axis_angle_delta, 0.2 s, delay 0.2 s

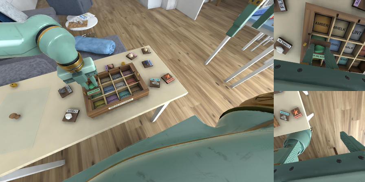R 335 -461 1085, 0 0 -100, 0 -100 0, 110. L 474 69 893, 2 -2 -100, 1 -100 2, 28. Base. Camera 184 -28 1229, 46 -20 -86, -40 -92 0

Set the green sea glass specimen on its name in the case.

right position: 0.0 0.1 0.0
left position: 0.0 0.3 -2.8; rotation: -0.71 -0.69 -0.14 4.0; gripper: 0.1
base: 0.0 0.0 0.0
